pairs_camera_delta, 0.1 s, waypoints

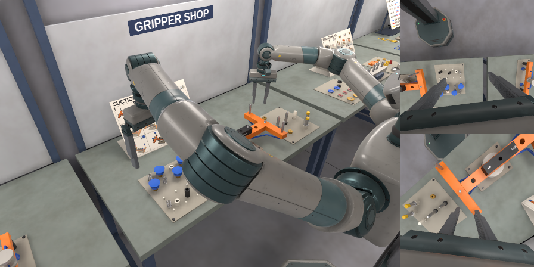R 308 -170 1398, 1 81 59, -99 -7 12, 46. L -132 55 791, 1 80 59, -73 42 -55, 128. Base. Camera 887, -2 -81 -59

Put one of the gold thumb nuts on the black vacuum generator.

R: position x=+45 y=-24 z=+69 rotation rx=+0.2 ry=-12.4 rz=-9.4 grip=-5 | L: position x=+0 y=+0 z=+0 rotation rx=+0.0 ry=+0.0 rz=+0.0 | base forward=+0 left=+0 turn_left=+0.0
